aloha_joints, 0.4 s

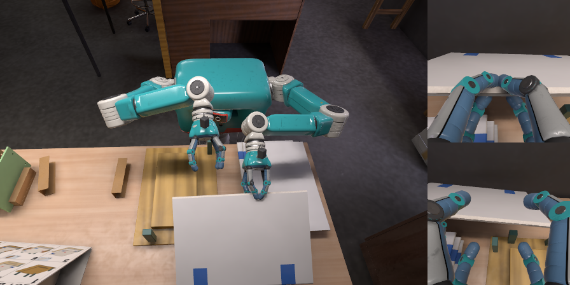R joints 117 48 -59 102 -117 95 28, 528 -86 370, 88 5 -48, -30 -72 -62, 79, tips 0 -48 123, 44 0 123, 0 44 123, -44 0 123. L joints 109 42 -67 102 -137 87 35, 591 59 297, 94 -4 -35, 21 -73 65, 13, tips 0 7 123, 7 0 123, 0 -20 120, -22 0 121. Torso joints 331. Base. Camera 854 -97 955, -57 5 -82, 6 100 2
[1.894, 0.740, -1.162, 1.782, -2.394, 1.514, 0.602, 0.11, 0.000, 0.007, 0.123, 0.007, 0.000, 0.123, 0.000, -0.020, 0.120, -0.022, 0.000, 0.121, 2.045, 0.843, -1.023, 1.787, -2.048, 1.659, 0.494, 0.63, 0.000, -0.048, 0.123, 0.044, 0.000, 0.123, 0.000, 0.044, 0.123, -0.044, 0.000, 0.123, 0.331, 0.000, 0.000, 0.000]

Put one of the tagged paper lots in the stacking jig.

[1.893, 0.723, -1.170, 1.782, -2.438, 1.529, 0.642, 0.00, 0.002, -0.023, 0.096, -0.033, 0.003, 0.068, 0.004, 0.007, 0.106, 0.010, 0.008, 0.100, 2.001, 0.759, -1.101, 1.757, -2.136, 1.603, 0.559, 0.46, 0.000, -0.034, 0.123, 0.033, 0.000, 0.123, 0.000, 0.033, 0.123, -0.033, 0.000, 0.123, 0.331, 0.000, 0.000, 0.000]
